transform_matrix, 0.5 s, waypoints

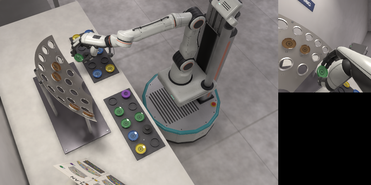R 685 -155 1018, 55 -17 -82, 52 -70 49, 45, tips 22 32 176, 34 99 178, 9 98 178, -14 60 79, -31 60 72. Base. Camera 887 903 2254, -26 -47 -84, -88 48 0
matrix: 0.653 0.522 0.549 0.685 0.698 -0.696 -0.167 -0.155 0.295 0.492 -0.819 1.018; gripper: 0.045; thumb: 0.022 0.032 0.176; index: 0.034 0.099 0.178; middle: 0.009 0.098 0.178; ring: -0.014 0.060 0.079; little: -0.031 0.060 0.072
base: 0.000 0.000 0.000

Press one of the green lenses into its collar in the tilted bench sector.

matrix: 0.586 0.454 0.671 0.734 0.726 -0.662 -0.186 -0.093 0.360 0.597 -0.717 1.011; gripper: 0.031; thumb: 0.025 0.071 0.164; index: 0.032 0.081 0.173; middle: 0.008 0.078 0.171
